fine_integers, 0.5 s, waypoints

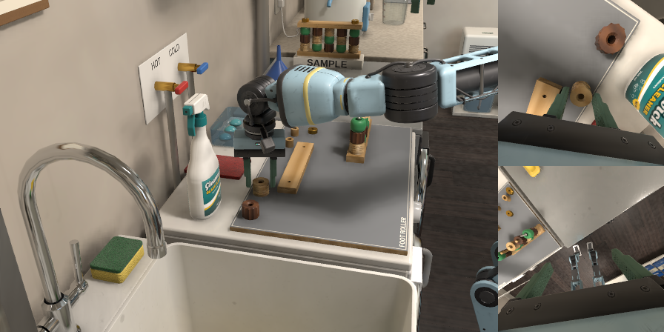R 428 -56 1173, 0 0 -100, 0 -100 0, 110. L 527 594 892, 0 0 -100, 83 56 0, 44. Base. Camera -92 1441 1509, 53 -69 -48, -80 -59 -3
42840,-5580,117309,-31406,12,3,11000,52746,59387,89235,14735,27719,14,4354,0,0,0

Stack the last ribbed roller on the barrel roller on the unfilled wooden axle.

42822,-5588,117324,-31405,13,-1,11000,52746,59387,88635,14728,27716,23,2854,-57,14,2
